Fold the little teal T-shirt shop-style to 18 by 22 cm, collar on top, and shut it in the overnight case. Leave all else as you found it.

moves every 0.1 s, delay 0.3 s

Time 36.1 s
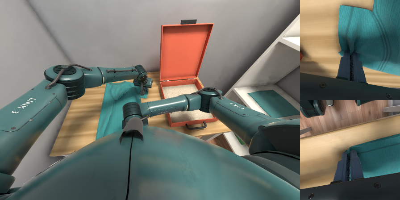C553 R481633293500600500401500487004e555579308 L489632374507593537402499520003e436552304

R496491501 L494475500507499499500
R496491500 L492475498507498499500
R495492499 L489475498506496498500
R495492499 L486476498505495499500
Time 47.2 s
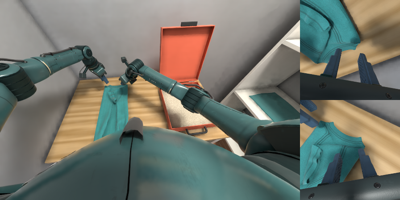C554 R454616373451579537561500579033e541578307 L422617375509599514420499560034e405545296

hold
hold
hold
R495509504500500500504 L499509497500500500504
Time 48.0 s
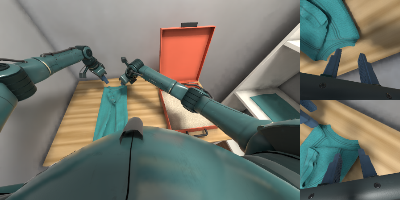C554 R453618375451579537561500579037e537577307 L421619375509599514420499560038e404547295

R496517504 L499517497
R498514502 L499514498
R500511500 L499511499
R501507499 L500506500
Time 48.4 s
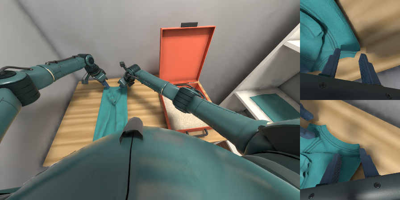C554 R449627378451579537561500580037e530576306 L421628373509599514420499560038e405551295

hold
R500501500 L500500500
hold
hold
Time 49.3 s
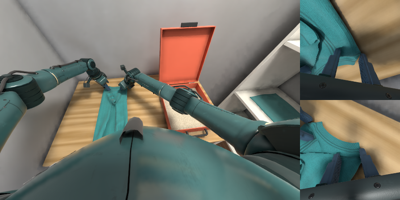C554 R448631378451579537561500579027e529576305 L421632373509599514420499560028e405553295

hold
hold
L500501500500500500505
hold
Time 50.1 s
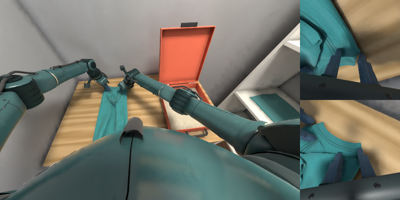C554 R448631377451579537561500579030e529576305 L421632373509599514420499560033e405553295

hold
R499501498500500499490 L502501499500500500490
R497502496 L504502497
R498502497
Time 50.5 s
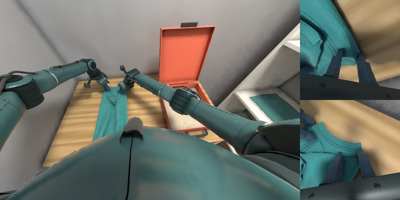C554 R448631377451579537561500579030e529576305 L421632372509599514420499560029e405553294

R499502499500500500497
R500502500
hold
hold
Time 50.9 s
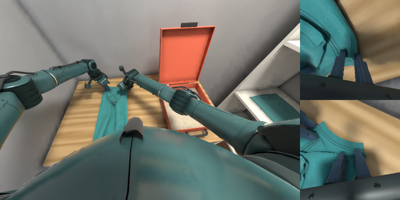C554 R447631376451579537561500579017e529577305 L422632372509599514420499560019e404553294

hold
R499502498500500500491 L503502498500500500490
R497502496500500500491 L505502497500500500490
R498502497 L504502497500500500492
R499502499499500499495
L500502500500500500495
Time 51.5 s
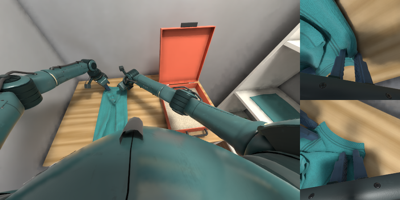C554 R447631376451579537561500580007e529577304 L423632371509599514420499560011e404553294

hold
R500502500500500500500
hold
hold
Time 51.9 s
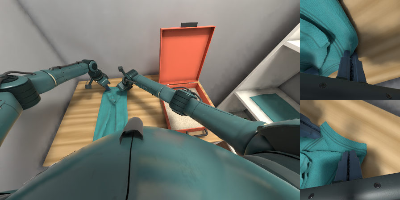C553 R446631375451579537561500580002e529577304 L423632371509599515420498559003e403553294

R503501504500500500538
R506501507
R507500509
R506498508
R505494506
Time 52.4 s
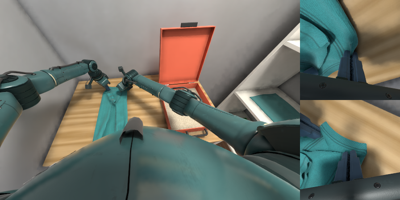C553 R447631376451579537561500580012e529577305 L423632371509599515420498559003e403553294

R503490504500501500500
R502492502499506501500
R502497502499511501500
R503501501498513501500
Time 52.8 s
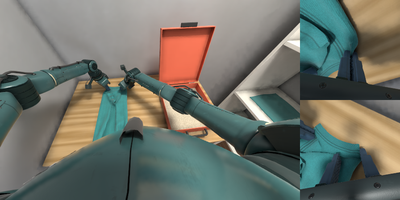C554 R450629379451579537561500579040e530576306 L423632371509599515420498560003e403553294

R502501501498513502500
R502500501498514502500e502499500
R503501501499513502500
R502504501499508501500e501496503
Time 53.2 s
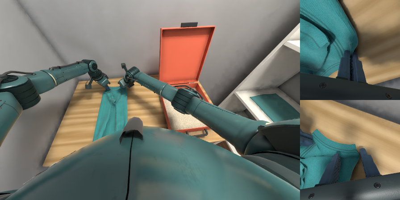C554 R451628379456579543573503568040e531577305 L423632371509599515420498560003e403553294

R500509500e499496502
R500508501
R500507500
R499504500
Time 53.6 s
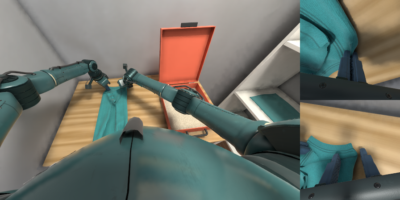C554 R451630379461579547581506558040e531576306 L423632371509599515420498559003e403553294

hold
hold
hold
R498502499500500500488
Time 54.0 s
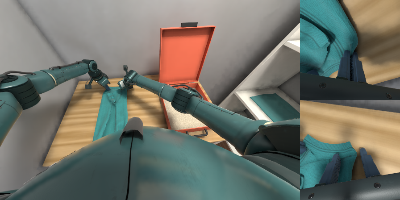C554 R451632379461579547581506558040e530576306 L423632371509599515420498560003e403553294

R496502497
hold
R499502499
hold
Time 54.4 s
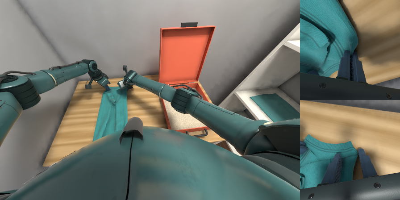C553 R450632379460579547581506558028e530576306 L423632371509599515420498559003e403553294

hold
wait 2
R498502499500500499490
R496502497500500499490
R497502498500500499492
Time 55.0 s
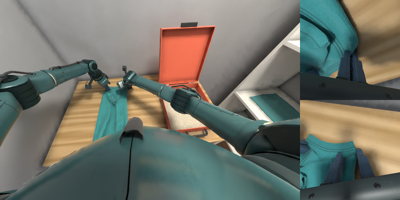C554 R450632378460579547581506558028e530576306 L423632371509599515420498559003e403553294

R499502499
hold
hold
hold
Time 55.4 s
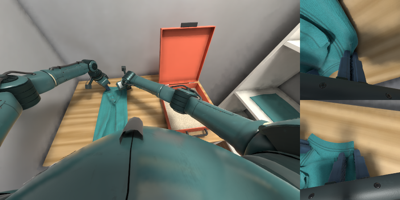C553 R449632377461579547581505558015e529576305 L423632371509599515420498559003e403553294

hold
R498502498500500500493
R497502497500500500493
R497503498500500500494
R499503499
hold
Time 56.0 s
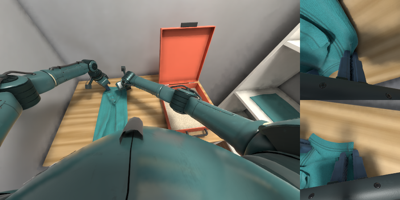C553 R448631377460579548581505558006e529576305 L423632371509599515420498559003e403553294

hold
R501496500499499498500 L500496500498501501500
R501490499499498498500 L501490500497501502500
R501484500500497498500 L502484501497501502500
R502481499501497498500e509492508 L502481501497502502500e504486505
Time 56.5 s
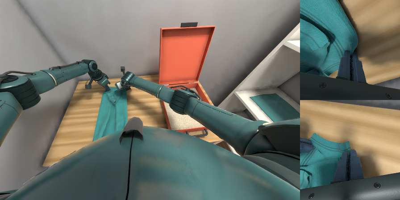C554 R448631376461579547581505559005e529576305 L423632371508599514420498560003e404552294

R503479499501497498500 L502479501498502502500
R504478499501496498500 L503478501498502502500
R506478499500495498500 L505477501498502501500
R507475499501495498500 L508474501499503501500
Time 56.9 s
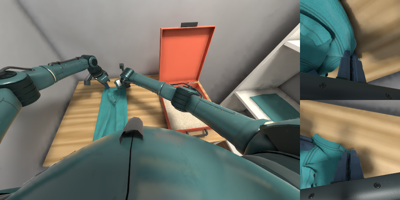C554 R449625376461580546579502561004e532573308 L424625371506599510421499562003e405547296

R510473500501495499500 L511473500500503501500
R512471500501494500500 L513471500500504501500
R514469500501493500500 L515468499501504501500
R515468499502493500500 L517467498501504501500
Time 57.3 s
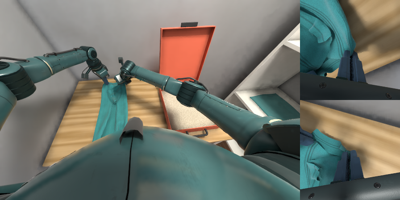C554 R452613376460580545574499567004e538570311 L427614371504600508424498565003e405542296

R516467498502493500500 L516466497502504501500e499479500
R516466498502493500500 L517465498502505501500e501477500
R515467499502494499500 L516466498502504501500
R514467499502494499500 L515467498502504501500
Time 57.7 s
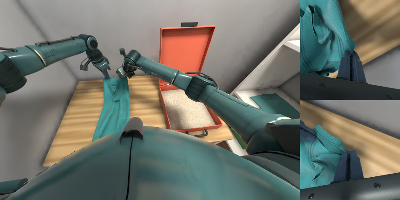C554 R457602375456579543568498573004e547567314 L433602371503600509427496568003e404535296

R514467499502494499500 L514467497502504500500
R515466499502494499500 L514466498503504500500
R515466498502494499500 L515466497503504500500
R515465497502494499500 L515466497504504500500
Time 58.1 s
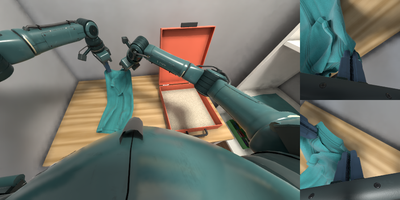C554 R463588375453578541561495579004e554561317 L439588370502599513431492572003e404527296

R516465496503495499500 L516466497505503499500e500482496
R517465496503495498500 L515466498505503498500e501481496
R515465496503495498500 L516466497505504498500
R514465496503495499500 L516465497505504499500
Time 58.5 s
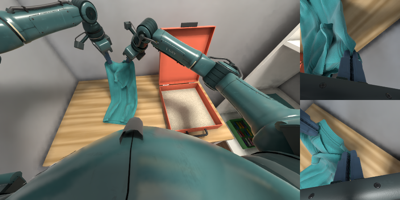C554 R470573374451577540554491584004e560555318 L446574369503598518435489576003e404520294

R514466496503495499500 L516465497506504499500
R514467496503495498500 L515466497506504499500
R514467497503495498500 L513468496506504499500
R512468496504496499500 L512469495506503499500
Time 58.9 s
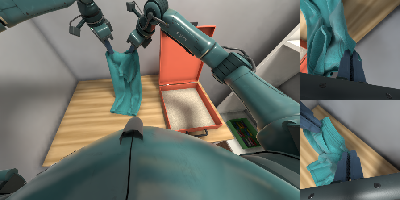C554 R476559372449576540548486587004e565548319 L452559368507597525439484578003e405514293

R512469496504496499500 L511470494506503499500e499485494
R512469495504496499500e505488500 L511470494506504499500e500485494
R511471494504496499500 L510471494505504499500e500487494
R510472493505496499500 L511471494505504499500e501488494
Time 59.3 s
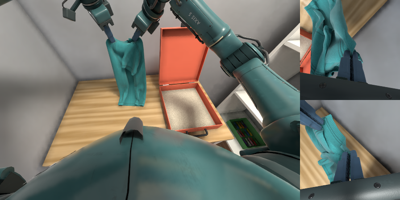C554 R481545371448575541542481589004e568541319 L458546366509594533443478579003e405508291

R510471493505496499500 L511470493506503499500
R510470493505496499500 L510471493507503499500
R509471492505496498500 L508472493507504499500
R509473492505496498500 L507472493506504499500
